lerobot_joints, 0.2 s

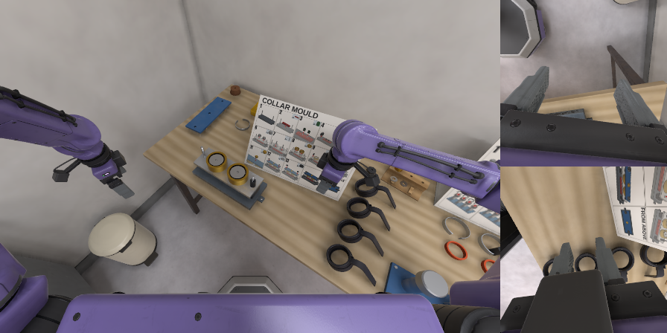R joints 92 65 82 122 -62 -101 33, 427 -234 982, 1 1 -100, 81 -58 0, 34. L joints 149 13 -19 112 9 -40 -67, 435 400 982, 0 0 -100, 83 56 -1, 92. Torso joints 808. Base. Head 0 55. Camera 122 0 1514, 57 0 -82, 0 -100 0
{"right_j1.pos": 92.0, "right_j2.pos": 65.3, "right_j3.pos": 82.0, "right_j4.pos": 121.9, "right_j5.pos": -61.5, "right_j6.pos": -100.9, "right_j7.pos": 33.5, "right_grip.pos": 36, "left_j1.pos": 149.3, "left_j2.pos": 13.3, "left_j3.pos": -19.0, "left_j4.pos": 112.3, "left_j5.pos": 8.6, "left_j6.pos": -40.5, "left_j7.pos": -67.1, "left_grip.pos": 98, "t1.pos": 808.3, "forward.pos": 0.0, "left.pos": 0.0, "turn_left.pos": 0.0, "pan.pos": 0.0, "tilt.pos": 54.9}

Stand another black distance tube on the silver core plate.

{"right_j1.pos": 93.1, "right_j2.pos": 75.2, "right_j3.pos": 80.8, "right_j4.pos": 124.1, "right_j5.pos": -61.2, "right_j6.pos": -101.9, "right_j7.pos": 29.7, "right_grip.pos": 36, "left_j1.pos": 149.3, "left_j2.pos": 13.3, "left_j3.pos": -19.0, "left_j4.pos": 112.3, "left_j5.pos": 8.6, "left_j6.pos": -40.4, "left_j7.pos": -67.1, "left_grip.pos": 98, "t1.pos": 808.1, "forward.pos": 0.0, "left.pos": 0.0, "turn_left.pos": 0.0, "pan.pos": 0.0, "tilt.pos": 54.9}
